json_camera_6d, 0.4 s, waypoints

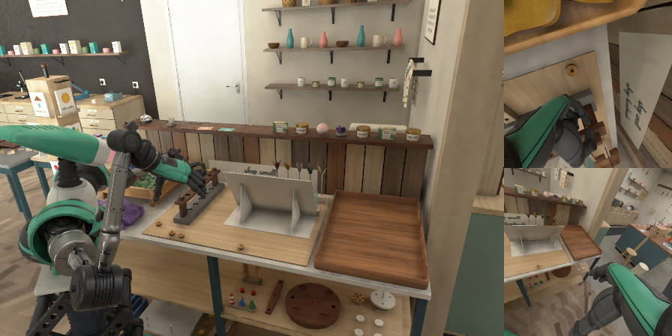R -195 68 922, -4 79 61, 94 -17 28, 96, tips 15 -12 123, 21 106 124, 4 106 125, -13 107 122, -28 104 102. L -258 14 1993, 100 -1 3, 0 -91 -42, 0, tips 18 -35 106, 20 -54 108, 6 -45 62, -10 -43 56, -22 -42 51. Base. Camera 924, -5 -92 -40
{"right": {"position": [-0.195, 0.068, 0.922], "rotation": [-0.326, -0.589, 0.739, 0.944, -0.170, 0.281], "gripper": 0.096, "thumb": [0.015, -0.012, 0.123], "index": [0.021, 0.106, 0.124], "middle": [0.004, 0.106, 0.125], "ring": [-0.013, 0.107, 0.122], "little": [-0.028, 0.104, 0.102]}, "left": {"position": [-0.258, 0.014, 1.993], "rotation": [-0.031, -0.422, 0.906, 0.001, -0.907, -0.422], "gripper": 0.000, "thumb": [0.018, -0.035, 0.106], "index": [0.020, -0.054, 0.108], "middle": [0.006, -0.045, 0.062], "ring": [-0.010, -0.043, 0.056], "little": [-0.022, -0.042, 0.051]}, "base": [0.000, 0.000, 0.000]}

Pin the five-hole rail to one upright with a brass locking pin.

{"right": {"position": [-0.195, 0.068, 0.922], "rotation": [-0.326, -0.589, 0.739, 0.944, -0.170, 0.281], "gripper": 0.096, "thumb": [0.015, -0.012, 0.123], "index": [0.021, 0.106, 0.124], "middle": [0.004, 0.106, 0.125], "ring": [-0.013, 0.107, 0.122], "little": [-0.028, 0.104, 0.102]}, "left": {"position": [-0.255, 0.012, 1.997], "rotation": [-0.030, -0.409, 0.912, -0.021, -0.912, -0.409], "gripper": 0.000, "thumb": [0.019, -0.040, 0.104], "index": [0.020, -0.048, 0.105], "middle": [0.007, -0.045, 0.062], "ring": [-0.010, -0.042, 0.056], "little": [-0.021, -0.042, 0.051]}, "base": [0.000, 0.000, 0.000]}
